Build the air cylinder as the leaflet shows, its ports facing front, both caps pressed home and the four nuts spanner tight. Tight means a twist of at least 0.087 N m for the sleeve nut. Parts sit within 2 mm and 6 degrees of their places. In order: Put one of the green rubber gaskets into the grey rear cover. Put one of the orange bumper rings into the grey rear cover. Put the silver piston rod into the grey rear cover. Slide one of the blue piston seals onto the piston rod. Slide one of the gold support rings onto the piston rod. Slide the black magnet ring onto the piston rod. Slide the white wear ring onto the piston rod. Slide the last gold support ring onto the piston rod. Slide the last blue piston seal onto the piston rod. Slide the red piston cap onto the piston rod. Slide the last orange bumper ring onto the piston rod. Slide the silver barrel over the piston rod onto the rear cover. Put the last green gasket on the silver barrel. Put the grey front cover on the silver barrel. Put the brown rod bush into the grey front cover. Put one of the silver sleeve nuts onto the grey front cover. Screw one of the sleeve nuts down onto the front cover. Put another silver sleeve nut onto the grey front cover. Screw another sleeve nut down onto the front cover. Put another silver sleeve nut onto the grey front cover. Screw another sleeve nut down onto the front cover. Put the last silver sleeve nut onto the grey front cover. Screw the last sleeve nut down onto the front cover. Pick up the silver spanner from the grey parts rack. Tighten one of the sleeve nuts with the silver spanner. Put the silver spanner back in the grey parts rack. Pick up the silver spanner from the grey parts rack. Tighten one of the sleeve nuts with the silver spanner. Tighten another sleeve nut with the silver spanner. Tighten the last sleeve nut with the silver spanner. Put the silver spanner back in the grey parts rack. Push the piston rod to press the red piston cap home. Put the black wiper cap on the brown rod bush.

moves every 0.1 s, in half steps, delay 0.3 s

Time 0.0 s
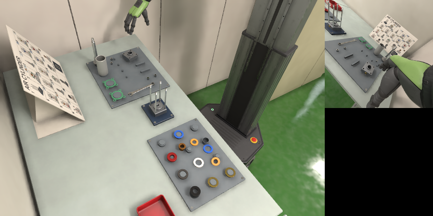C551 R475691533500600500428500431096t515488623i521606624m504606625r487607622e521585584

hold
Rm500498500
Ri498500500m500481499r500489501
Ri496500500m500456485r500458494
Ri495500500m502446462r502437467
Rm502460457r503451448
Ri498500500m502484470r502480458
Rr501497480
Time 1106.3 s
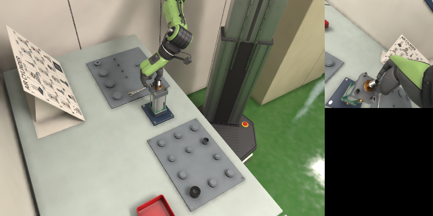C551 R493682424495599510408499461008t515531625i516564625m506544574r490540565e516631504

R500500500501494501500
R500500500503486503500t500499500m500500501
R500500500506478505500
R501500499507470507500
R501500499509468508500
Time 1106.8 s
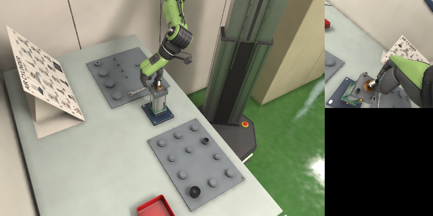C551 R493682424494599510409499458008t515531625i515564625m506544574r490540566e516631504

R503500500509468508500
R503500500509468508500
R503500500510466509500
R503500500510466509500
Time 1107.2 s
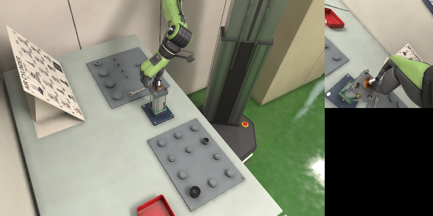C551 R493682424486598514422498438009t515530625i515564625m506544575r490540566e514630507

R503500500508468510500
R504500498508468510500
R504502498509468511500
R503502500509468511500
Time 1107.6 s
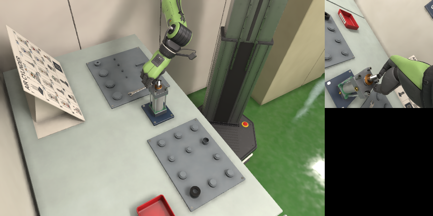C551 R493682424475596516439498421009t515530625i515564625m506544575r490540566e513628510

R503502500509470511500
R504500501509470511500
R504500501508468512500
R504500501508468512500
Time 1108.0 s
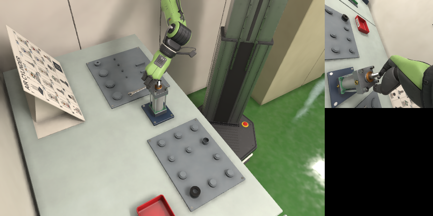C551 R493682424464592516459500409009t515530625i515564625m506544575r490540566e512627512

R504502501508470512500t500502500i500499501
R504502501506474511500t500504499i500498500
R503502500506480508500t500502500i500499500
R503502500503488505500i500498500
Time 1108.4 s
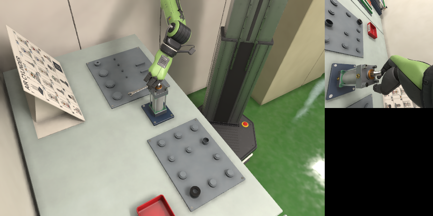C551 R493682424453588512481503402009t515530625i515564625m506544575r490540566e511625514

Ri500499500
hold
Rt500503500i500497500
Rt500503499i500497499
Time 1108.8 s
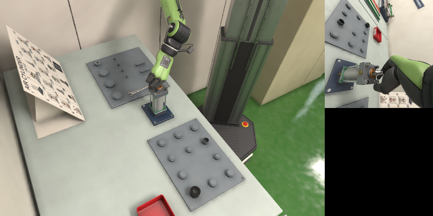C551 R493682424449585509491505401006t515532625i515562626m506544575r490540566e511624515

R500500500t501507498i501493498m500500498r500500498
Rt500501500i500499500m500499500r500501500
R500500500t500504499i500496499m500500499
Rt501509497i502491497m500500497r500500498
Rt501512496i502489496m500500497r500500497
R500500500499506499500m500500497r500500497
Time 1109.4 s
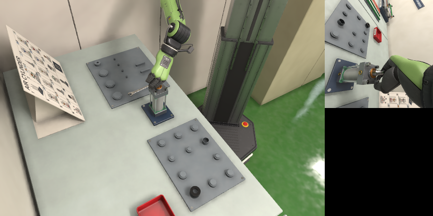C551 R493682424449585509490505401001t515535624i516558625m506543574r490541565e511624515

R500500500497514495500t501510497m500500497r500500497
R499500499494522492500m500500497r500500497
R499498499494528489500m500500497
R499498499492530488500m500500497r500501497
R497498500491530489500
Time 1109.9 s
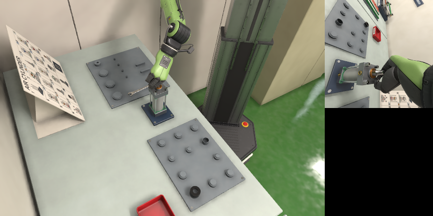C551 R493682424452587511484504401000t515537624i516557625m506544569r490541561e512625514

R497498500491532489500m500500497r500501497
R497498500491532489500
R497500500491532489500
R497500500491532489500m500501498r500501499
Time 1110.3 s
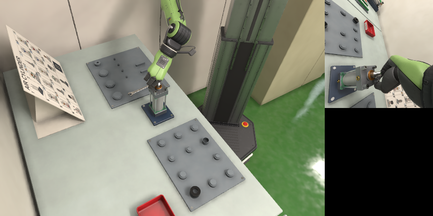C551 R493682424462591515464500407000t515537624i516557625m506544566r490542558e512627512

R497498500491532489500
R496498502491532492500
R497498503491532492500
R499500501491532492500
